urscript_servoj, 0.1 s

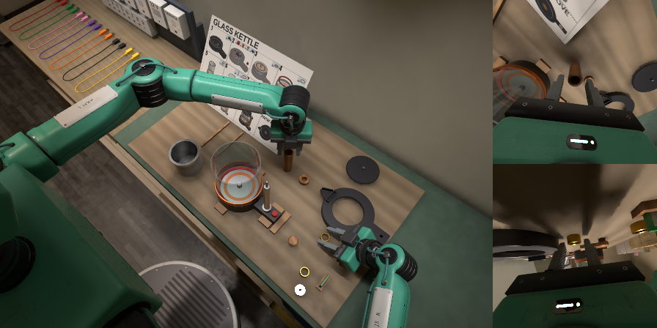R joints 24 54 -28 94 -74 77 -75, 542 -304 34, 0 77 -64, -100 0 0, 36. L joints 86 2 -91 65 -93 87 -81, 660 -75 120, 0 0 -100, 59 -81 0, 43. Torso joints 617. Base. Camera 217 -350 916, 35 37 -86, 65 -75 -6
servoj([0.4163, 0.9495, -0.4892, 1.6460, -1.2966, 1.3409, -1.3137]) # right
rq_move(171) # right
servoj([1.5058, 0.0433, -1.5937, 1.1431, -1.6255, 1.5171, -1.4082]) # left
rq_move(155) # left
set_torso([0.617])
set_base([0.000, 0.000, 0.0000])

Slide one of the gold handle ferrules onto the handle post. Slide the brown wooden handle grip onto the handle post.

servoj([1.4905, 0.0385, -1.6021, 1.1314, -1.6355, 1.5008, -1.4137]) # left
